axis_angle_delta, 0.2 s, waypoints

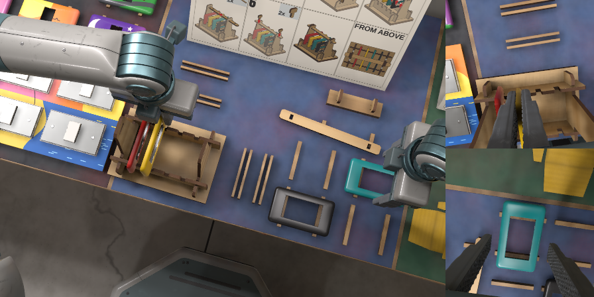R 495 -254 60, 0 0 -100, -100 0 0, 81. L 487 171 101, 0 0 -100, -1 -100 0, 7. Base. Camera 269 17 1001, 21 4 -98, 27 -96 2

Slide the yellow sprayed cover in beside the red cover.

right position: 0.0 0.0 -1.2
left position: 0.1 0.1 -0.6; gripper: 0.0
base: 0.0 0.0 0.0
